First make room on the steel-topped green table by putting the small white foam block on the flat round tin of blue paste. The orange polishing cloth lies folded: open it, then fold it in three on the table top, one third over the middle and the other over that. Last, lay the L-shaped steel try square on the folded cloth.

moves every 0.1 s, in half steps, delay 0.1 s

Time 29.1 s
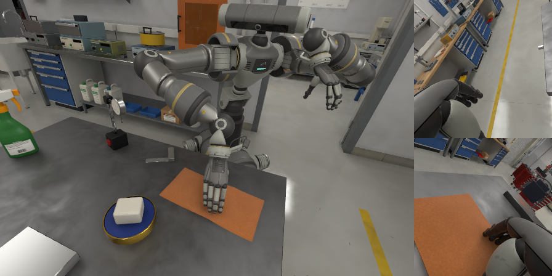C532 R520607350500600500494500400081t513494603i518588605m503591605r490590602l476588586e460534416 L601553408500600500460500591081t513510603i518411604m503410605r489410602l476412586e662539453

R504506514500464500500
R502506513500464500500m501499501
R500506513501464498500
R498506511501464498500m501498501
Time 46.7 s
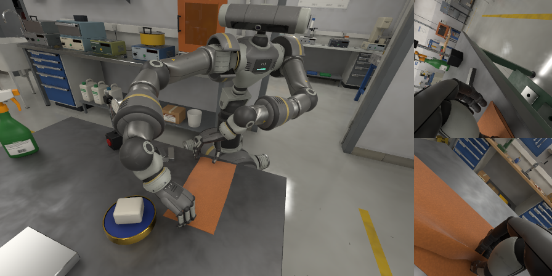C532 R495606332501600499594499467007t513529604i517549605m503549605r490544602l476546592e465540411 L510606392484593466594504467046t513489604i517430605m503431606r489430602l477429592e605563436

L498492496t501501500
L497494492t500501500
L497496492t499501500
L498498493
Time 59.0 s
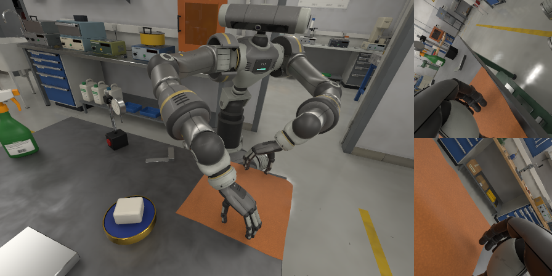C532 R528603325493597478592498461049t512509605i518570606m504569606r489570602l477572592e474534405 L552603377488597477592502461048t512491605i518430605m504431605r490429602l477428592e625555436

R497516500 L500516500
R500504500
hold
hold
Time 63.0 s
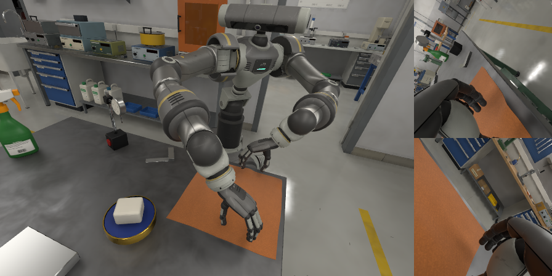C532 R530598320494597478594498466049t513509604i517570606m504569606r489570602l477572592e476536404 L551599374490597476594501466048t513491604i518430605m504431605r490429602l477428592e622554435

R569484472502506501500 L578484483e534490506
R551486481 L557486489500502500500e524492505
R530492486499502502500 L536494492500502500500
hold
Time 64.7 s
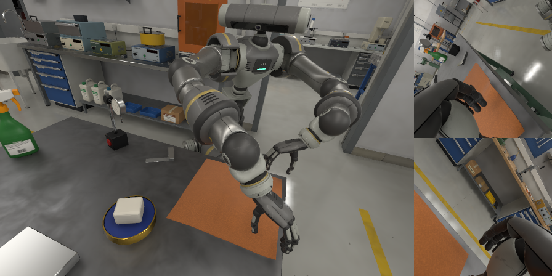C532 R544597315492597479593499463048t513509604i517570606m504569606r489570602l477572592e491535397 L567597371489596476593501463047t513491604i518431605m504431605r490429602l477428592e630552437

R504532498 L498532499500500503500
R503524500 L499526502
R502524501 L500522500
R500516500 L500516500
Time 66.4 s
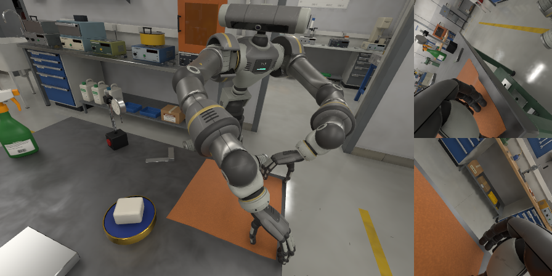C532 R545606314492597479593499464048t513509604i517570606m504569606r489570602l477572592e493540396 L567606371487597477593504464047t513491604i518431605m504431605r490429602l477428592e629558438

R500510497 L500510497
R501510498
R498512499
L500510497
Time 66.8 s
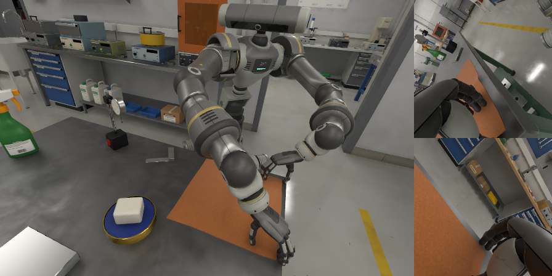C532 R545607314493597478593499464048t513509604i517569605m504569606r489570602l477572592e494541396 L567607371488596477593503464048t512491604i518431605m504431605r490429602l477428592e628558438

Ri501501500
Lt501500500
Li500500501
Lt501500501
Rt500504500i500497500m500496500r500496500l500497500 L500510497t500496500i500504500m500503500r500503500l500503500
R496510499t500505500i500495500m500495500r500495500l500495500 L497510497t500495500i500505500m500505500r500505500l500505500
R494510500m500495499r500495500 L496510499r500505500
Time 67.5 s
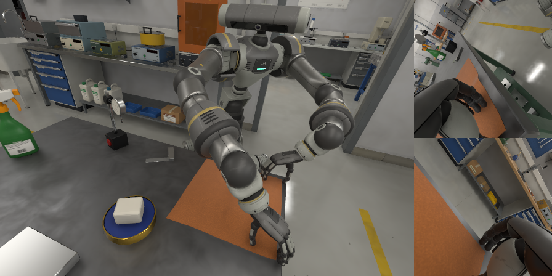C532 R545607314493597478593499464046t512510604i517569605m504568606r489568602l477570592e494541396 L567606371488596477593503464047t512491604i517432605m504432605r490431602l477430592e628558438

R492510501t501505500m500494499r500495500l500496500 L493508502i500505500m500505500r500505500l500504500
R490510502t501505500m500495500r500495500l500496500 L494508500t501495500i500505500m500505500r500505500l500505500
R490510502i501495500m500496500r500495500l500496500 L494510500t501495500i500505500r500505500
R490510502t501504500m500496500r500495500l500496500 L493510499m500504500r500505500l500505500
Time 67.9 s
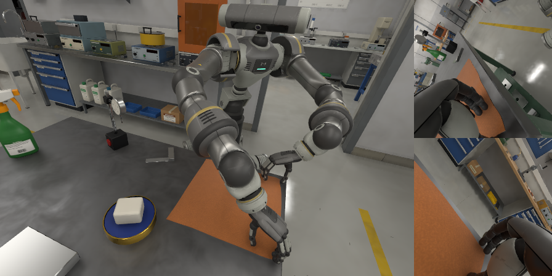C532 R544607314493597478593499464037t512515604i517568605m504561605r489562602l477565592e493541396 L566607371487596477593504464038t511489604i517437605m504438605r490437602l477436592e628558438

R490512502t501504500m500495500r500495500l500496500 L494510500t502495500i501504500m499504500r500505500l500505500
R490512502t501504500i500495500r500495500l500495500 L494510500t502495500i501504500m499504500r500505500l500505500
R490512502m500495500r500495500l500495500 L493510502t502495500i501504500m500504500r500505500l500505500
R490514502t500503500m500495500r500495500l500495500 L493510502t501494500i500504500m500505500r500505500l500505500
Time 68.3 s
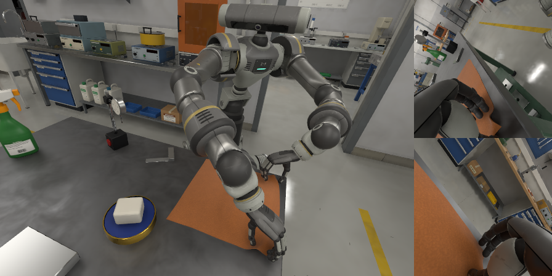C532 R543607315493597478593498464030t512519604i517567605m504556605r489556602l477559592e491541397 L564606371487596477593504464032t511487604i517442605m503443605r490443602l477442592e628559438

R490514502t500503500i500495500m500495500r500495500l500495500 L493512502i500503500m500505500r500505500l500505500
R489514501t500503500m500495500r500495500l500495500 L493512502t501493500i500503500m500505500r500505500l500505500
R489514501t500503500m500495500r500495500l500495500 L492512501t502493500i500503501m500505500r500505500l500505500
R487514502t500503501m500495500r500495500l500495500 L492512501t502492500m500505500r500505500l500505500
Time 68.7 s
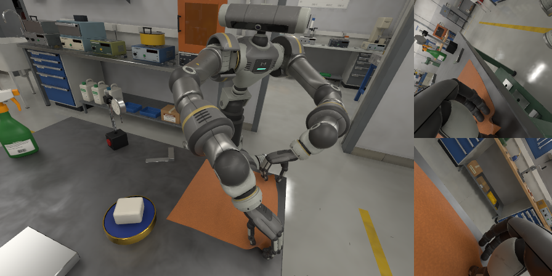C532 R542607315493597478593498464023t512523604i517567606m504550605r489550602l477553592e490541397 L563607372487596477593504464025t510485605i517446605m503449605r490450602l477448592e627559438

R487514502t500503501m500495500r500495500l500495500 L493512502t502492500i501503501m500505500r500505500l500505500
R489514501t500503501m500495500r500495500l500495500 L494514500t502492499i501504500m500505500r500505500l500506500
R489514501t500503500i501495500m500495500r500494500l500495500 L494514500t502491499i501504500m500505500r500505500l500506500
Rt500504500i501494500m500495500r500494500l500494500 L496514502t502492500i500504501m500505500r500506500l500506500
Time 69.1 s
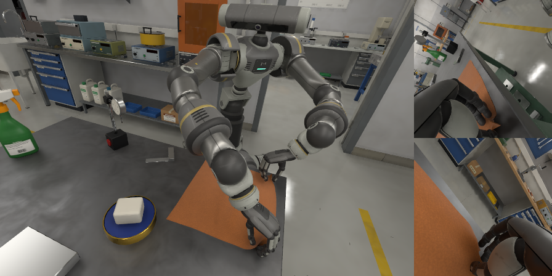C532 R541607316493597478593498464013t513529604i517565606m504544605r489544602l477547592e489541398 L561606372487596477593504464012t511479605i517453605m503455605r490456602l477454592e627559437

Rt500504500m500495500l500494500 Lt501494500i500502501m500505500r500506500l500505500
R494514500 Lt501494500i500503501m500505500
Rt499505500i500493500 Lt501492499i501505499
Rt499506500 Lt501496499
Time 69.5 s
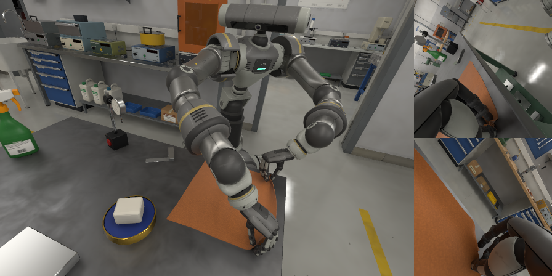C532 R540606316493597478593498464009t513531605i517563606m504541607r489539602l476541592e488541398 L561606373487596477593504464005t512475605i517457606m503459606r489462603l477460592e626559437

Ri500492499 Lt501492498i500502499m501504498
Rt500502499i500491499 Lt501486496i499504498m501506497
Lt502480494i499506497m501507496
Ri500493500 Lt502479493i499507497
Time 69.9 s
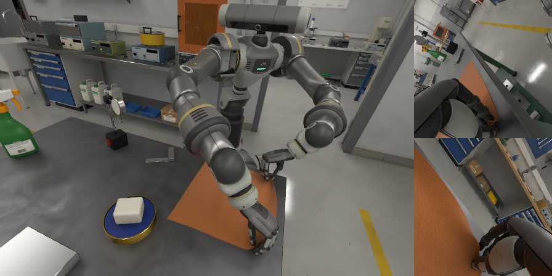C532 R540606316493597478593498464005t513533605i517558606m503543608r489539602l476540592e488541398 L561606372487596477593504464002t512474605i517460605m503459606r490462602l477460592e626559437

Ri500493499 Lt502481494
Ri500492499
Ri501491499
R494512500 L501512498
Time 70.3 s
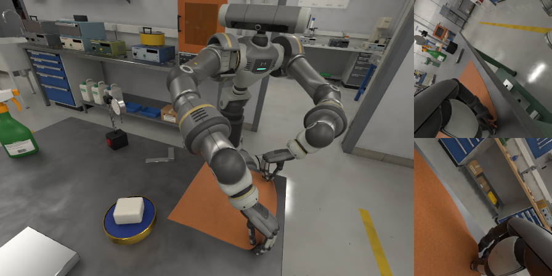C532 R540606316493597478593498464005t514531605i517555606m504542607r489539602l476540592e488541398 L561606372487596477593504464001t512472605i517459605m503459606r490462602l477460592e627559437

R494508500i500491499 L501508498
R496504499t499503499i500491499 L500504500
R496500499i500491499 L500500500
Ri500490499 L500498500e501490498
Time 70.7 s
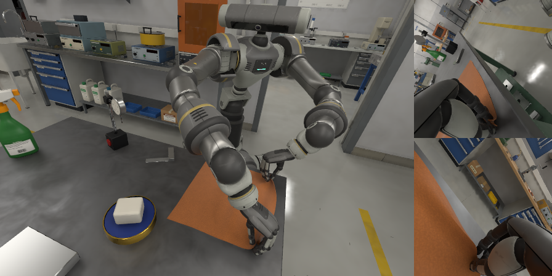C532 R540606316493597478593499464004t514530605i518550607m504542607r489539602l476540592e488540398 L561606372487596477593504464000t513472605i517459605m503459606r490462602l477460592e627559437

R497500500i500491498
R497488500i500493498 L500490503t501485495i500506498m501505498
R494472498t499506498i499496499m500496498 L498472506t501489497i500504499m501504498e510478498
R494472498t500512496i499494498m500494497 L498470506t501491498e510476498
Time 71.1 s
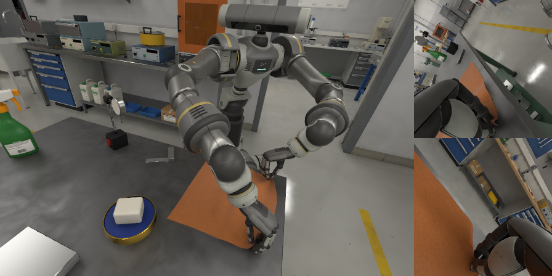C532 R539604316492597478593499464000t514529605i519543606m504541607r489539602l476540592e487539398 L561604373487597477593504464000t512471605i517459605m503460606r490462602l477460592e628557437

Rt500518494i498492497m500493496
Rt501519493i499491496m501493496 Lt501490497
hold
hold
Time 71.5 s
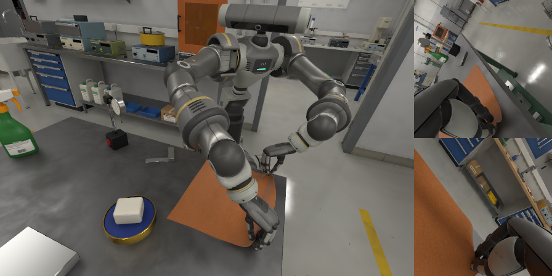C532 R539601316492597479593499464000t513531605i518543606m503541607r489539602l476540592e486537398 L561601373487597477593504464000t512472605i517459605m503459606r490462602l477460592e629554437

R500500500
L500502500
hold
hold
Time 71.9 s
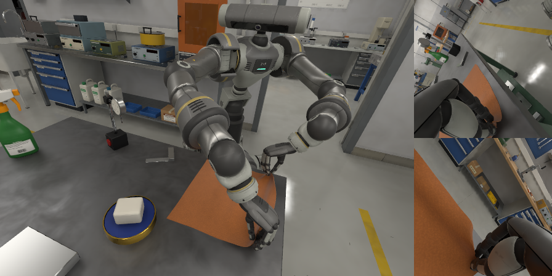C532 R539601316492597479593499464000t514531605i518543606m504542607r489539602l476540592e486537398 L561601373487596477593504464000t512472605i517459605m503459606r490462602l477460592e629554437

hold
R486484507 L488484505
R468468512 L472468510
R449466519 L456466517
R439478524 L448478521
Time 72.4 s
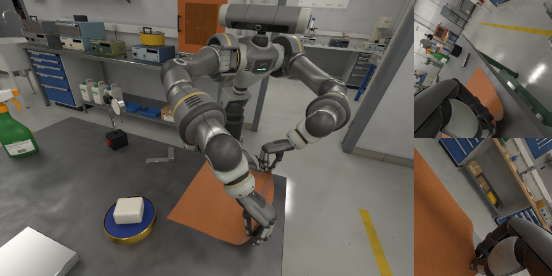C532 R535597317492597478593499464000t514531605i518543606m504542607r489539602l476540592e483535400 L558597374487596477593504464000t512472605i517459605m503459606r490462602l477460592e629552436

R435498523 L448496521
R436512522 L450512518
R445524521e465504522 L457524516t501489497i500505498e480506496
R454530516 L464530514
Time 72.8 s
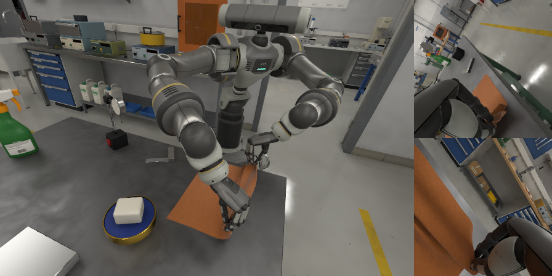C532 R522595322492597478593499464000t514531605i518543606m504542607r489539602l476540592e471535407 L547595378487597477593504464000t512472605i517459605m503459606r490462602l477460592e624552435

R463534513 L471534512t501487496
R470534511 L477532509t501486495i499506497m501506497
R482520506 L488520505t502484495i499507497
R496506502 Lt502483494m501507497
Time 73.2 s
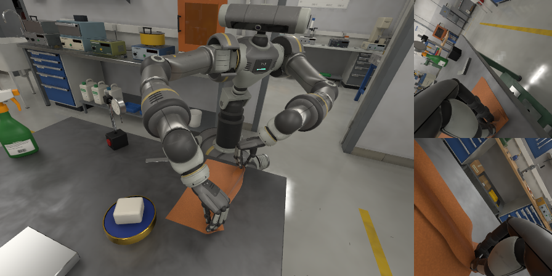C532 R513602326492597479593499464000t514531605i518543606m504542607r489539602l476540592e466537410 L540602381487597477593504464000t512471605i518459605m503459606r490462602l477460592e620555435

Lt502482493i499509496m500508496
Li499509497
hold
hold
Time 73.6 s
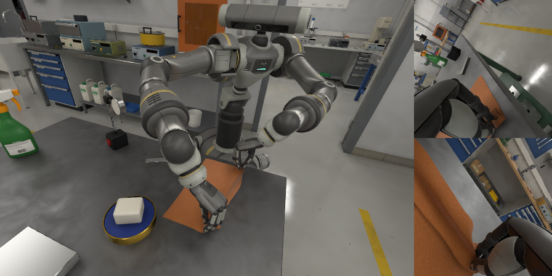C532 R512603326493597479593499464000t514531605i518543606m504542607r489539602l476540592e466537410 L539603381487596477593504464000t512470605i518459605m502460606r490462602l477460592e620555435

Lt502486495i498507497m502505497
Lt501490497i498505498m502504498
Lt501491498m501504498
hold
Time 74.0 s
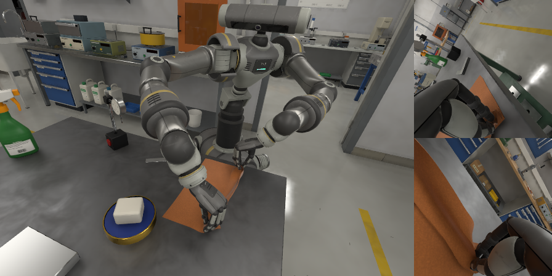C532 R512603326492597479593499464000t514531605i518543606m504542607r489539602l476540592e466537410 L539603381487597477593504464000t512470604i518458605m503460606r490462602l477460592e620555435

hold
R508488497 L507490498
R521470491 L515476495
R537460487 L525470493
R547464482 L533472489
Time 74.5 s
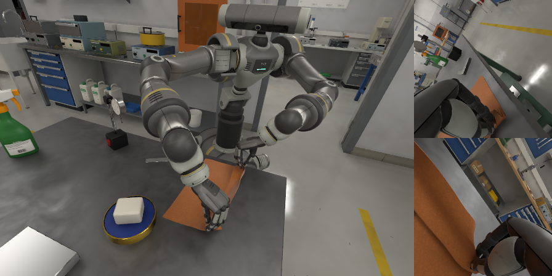C532 R515600325492597479593499464000t514531605i518543606m504542607r489539602l476540592e467536410 L541600381487597477593504464000t511470605i518458606m503460606r490462602l477460592e621554435

R554476478 L542480486
R559486474 L546490484
R561494476e549492471 L547496482
R558502479e550496472 L544500483
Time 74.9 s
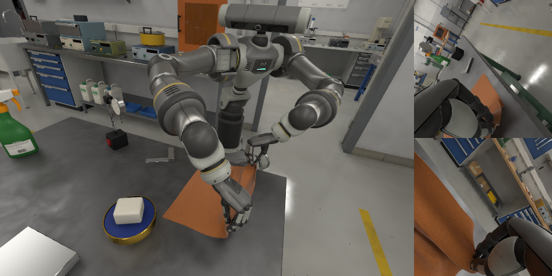C532 R526594320492597479593499464000t514531605i518543606m504542607r489539602l476540592e475534404 L549596378487597477593504464000t511470605i518458606m503460606r490462602l477460592e626552436

R552508479e549504477 L543506484
R548514481e547510480 L537512487
R545518481e545512481 L533516489
R541522483 L530518489
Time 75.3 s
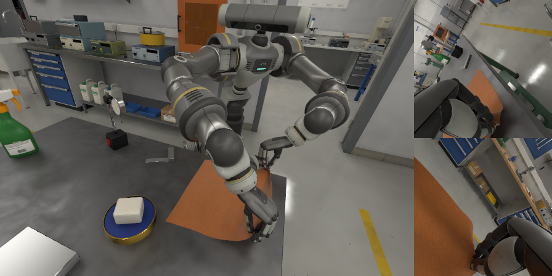C532 R538595316492597479593499464000t514531605i518543606m504542607r489539602l476540592e486535399 L559597374487596477593504464000t511470605i518458606m503460606r490462602l477460592e629553437

R537520485 L528516490
R535518488 L525514490
R523514491 L517510493
R510508495 L507506498
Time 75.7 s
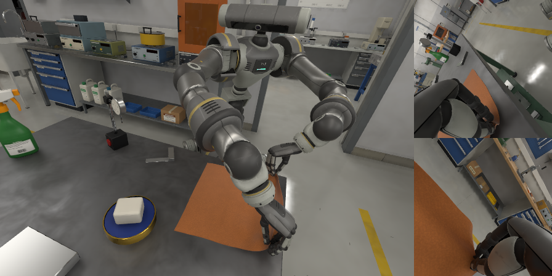C532 R547600312492597479593499464000t514531605i518543606m504542607r489539602l476540592e495538396 L565601372487596477593504464000t511470605i518458606m503460606r490462602l477460592e630555437

hold
hold
hold
R499498502500498500500 L497500500500498500500
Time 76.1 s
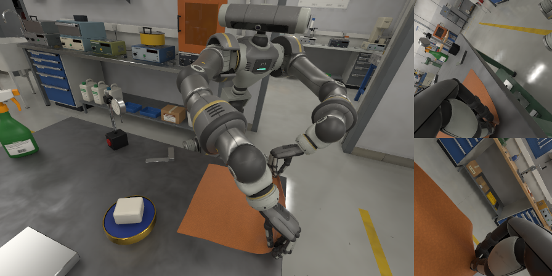C532 R548601312492597479593499464000t514531605i518543606m504542607r489539602l476540592e496539395 L566601372487597477593504464000t511470605i518458606m503460606r490462602l477460592e631555437

R489490504500494500500 L490492502500494500500e506488500
R478480504500490500500 L482482506500490500500
R471480506500490500500 L478480507500492500500
R471486506500494500500 L477486509500494500500
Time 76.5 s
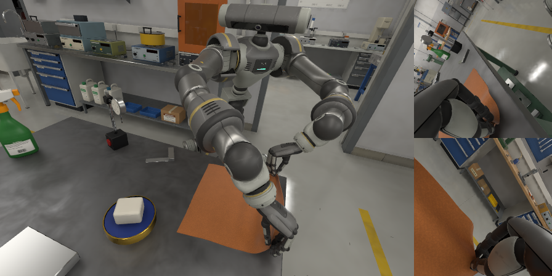C532 R546598312493597478595499468000t514531605i518543606m504542607r489539602l476540592e494538396 L564599372488596476595504468000t511470605i518458606m503460606r490462602l477460592e631553437

R471490506 L474490509
R472492508 L475494507
R480494504 L485496505
hold
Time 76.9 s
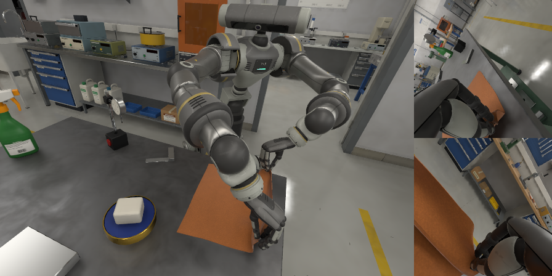C532 R539596314494597478596499470000t514531605i518543606m504542607r489539602l476540592e488537398 L558597374489596476596504471000t511470605i518458606m503460606r490462602l477460592e631552437

hold
hold
R497500500 L497498500
R487500502 L485496505
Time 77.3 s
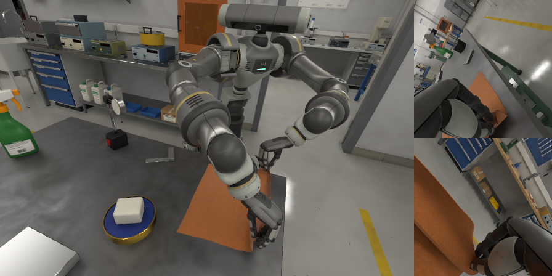C532 R539596314494597478596499471000t514531605i518543606m504542607r489539602l476540592e488537398 L558597374489596476596504471000t511470605i518458606m503460606r490462602l477460592e630552437

R478500504 L471494509
R471504506 L464498511
R472508508 L465504510t502489497
R474514506 L468512509t502488496i499508497m501505497
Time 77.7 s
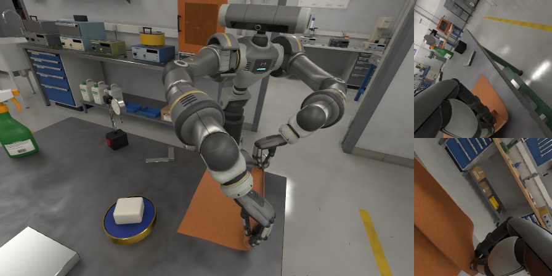C532 R534596315494597478596499470000t514531605i518543606m504542607r489539602l476540592e485537399 L552596376489596476596504471000t511470605i518458606m503460606r490462602l477460592e628552436

R476516506 L474516509t503486495m501506497
R486512504 L485512505t503485495i499509497
Lt503483494i499510496
R500500500 Lt503485495
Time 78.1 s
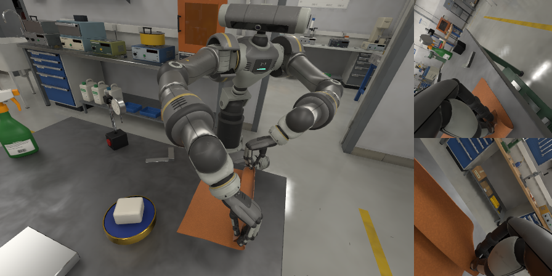C532 R530599317494597478596499471000t514531605i518543606m504542607r489539602l476540592e481539401 L547599377489596476595504471000t511470605i518458606m502460606r490462602l477460592e625553436

Lt502489497i499506498m502505498
Lt502490497m501504498
hold
hold
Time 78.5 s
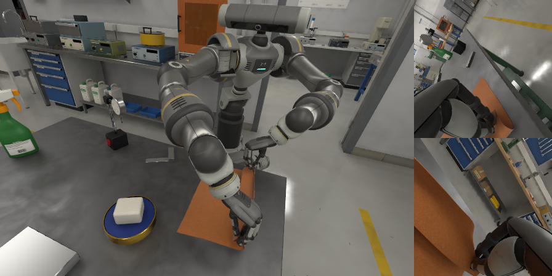C532 R530599317494597478596499470000t514531605i518543606m504542607r489539602l476540592e481539401 L547599377489596476595504471000t511470605i519459605m503460607r490462602l477460592e625553436

hold
R511498496e511494494 L513500498
R525498493e522494490 L524500494
R532498491e525498490 L528498492
R528500492e522500490 L526500494
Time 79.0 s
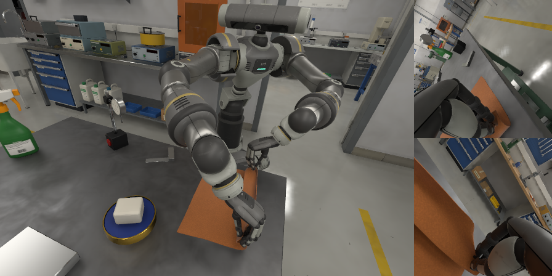C532 R532598316494597478596499471000t514531605i518543606m504542607r489539602l476540592e483538400 L549599376489596476596504471000t511470605i518459605m502460607r490462602l477460592e626553436

R521506494 L521506494
R514512496 L514512496
R504518498 L503516500
R494520500 L494518500e496502499
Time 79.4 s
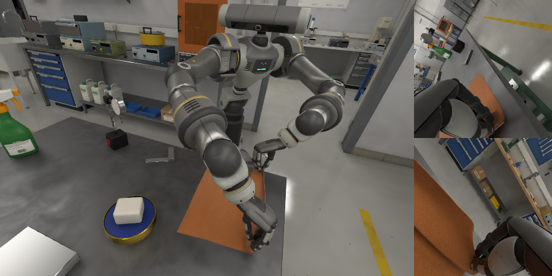C532 R537600315494597478596500471000t514531605i518543606m504542607r489539602l476540592e487539398 L554600375489596476595504471000t511470605i518459605m502460607r490462602l477460592e628554437

R494514500 L493512502
hold
hold
L500500500
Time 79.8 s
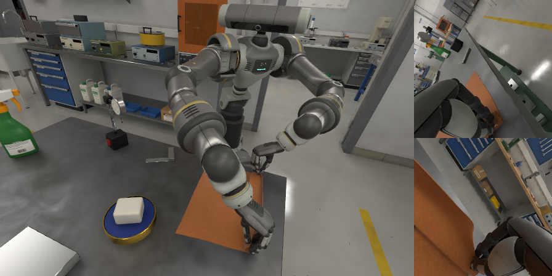C532 R536602315494597478596499470000t514531605i518543606m504542607r489539602l476540592e487540398 L553602375489596476596504471000t511470605i518459605m502460607r490462602l477460592e628555436

hold
R493504502 L493504502
R483506504 L485506505
R479506506 L481506507
R479502506 L481504507
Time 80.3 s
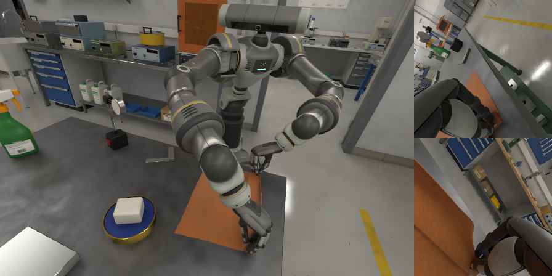C532 R535603315494597478596499471000t514531605i518543606m504542607r489539602l476540592e486541399 L552603376489596476595504471000t511470605i518459605m502460607r490462602l477460592e627555436

R480500504 L482502506
R480502504 L482502506
R486502504 L486502504
hold
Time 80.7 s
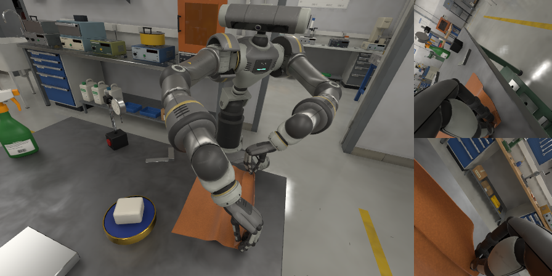C532 R530604316494597478596499470000t514531605i518543606m504542607r489539602l476540592e483541400 L547604377489596476596504471000t511470605i518459605m502460607r490462602l477460592e625555436

hold
hold
R498500499
R501500498 L503500500
R511500496 L513498498
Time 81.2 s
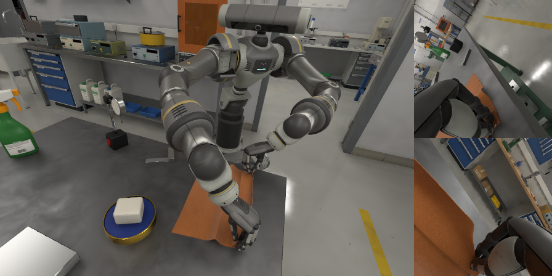C532 R530604317494597478596499470000t514531605i518543606m504542607r489539602l476540592e482541400 L547604377489596476596504471000t511470605i518459605m502460607r490462602l477460592e624555436

R521500494 L521498494
R525500493 L524500494
R522500493 L522500496
R522500493 L521498494
